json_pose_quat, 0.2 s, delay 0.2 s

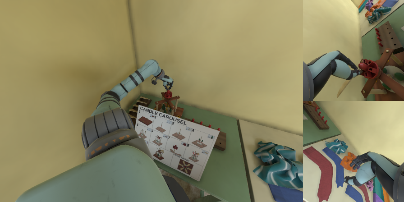R 482 -417 334, 9 -3 -100, 80 59 5, 32, tips 13 17 104, 20 61 105, 6 62 105. L 416 526 269, 11 10 -99, -92 39 -6, 0, tips 14 -33 104, 15 -46 105, 5 -38 52. Base. Head 61 41. Camera 53 74 678, 34 66 -67, 87 -48 -4
{"right": {"position": [0.482, -0.417, 0.334], "rotation": [0.045, 0.451, 0.891, 0.008], "gripper": 0.032, "thumb": [0.013, 0.017, 0.104], "index": [0.020, 0.061, 0.105], "middle": [0.006, 0.062, 0.105]}, "left": {"position": [0.416, 0.526, 0.269], "rotation": [0.073, -0.551, 0.831, 0.010], "gripper": 0.000, "thumb": [0.014, -0.033, 0.104], "index": [0.015, -0.046, 0.105], "middle": [0.005, -0.038, 0.052]}, "base": [0.000, 0.000, 0.000], "head": [1.066, 0.718]}

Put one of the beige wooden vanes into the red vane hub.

{"left": {"position": [0.418, 0.527, 0.260], "rotation": [0.075, -0.536, 0.841, 0.004], "gripper": 0.001, "thumb": [0.016, -0.044, 0.100], "index": [0.016, -0.035, 0.101]}}
